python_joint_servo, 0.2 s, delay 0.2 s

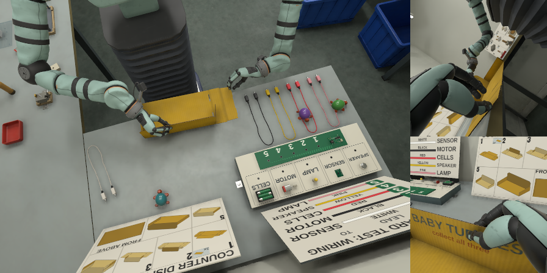R joints 35 37 -57 103 23 -44 110, 473 -15 78, 8 71 -70, 100 -8 4, 0, tips 15 35 103, 18 43 106, 3 42 105. L joints 39 68 -88 77 -10 76 2, 353 264 24, 21 -66 -72, 6 74 -67, 15, tips 13 -26 105, 18 -53 106, 4 -53 105. Torso joints 305. Base. Camera 816 71 853, -33 4 -94, 27 96 -6
right.servo_j([0.611, 0.646, -0.989, 1.802, 0.404, -0.765, 1.928])
right.gripper.move(0.000)
right.move_thumb(0.015, 0.035, 0.103)
right.move_index(0.018, 0.043, 0.106)
right.move_middle(0.003, 0.042, 0.105)
left.servo_j([0.680, 1.180, -1.529, 1.347, -0.180, 1.320, 0.029])
left.gripper.move(0.015)
left.move_thumb(0.013, -0.026, 0.105)
left.move_index(0.018, -0.053, 0.106)
left.move_middle(0.004, -0.053, 0.105)
torso.move(0.305)
base.move(0.000, 0.000, 0.000)

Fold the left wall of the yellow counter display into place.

right.servo_j([0.607, 0.635, -0.998, 1.782, 0.398, -0.760, 1.924])
right.move_thumb(0.019, 0.071, 0.078)
right.move_index(0.015, 0.015, 0.088)
right.move_middle(0.005, 0.029, 0.097)
left.servo_j([0.664, 1.115, -1.523, 1.324, -0.166, 1.270, 0.028])
left.gripper.move(0.025)
left.move_thumb(0.013, -0.021, 0.105)
left.move_index(0.018, -0.057, 0.106)
left.move_middle(0.004, -0.057, 0.105)
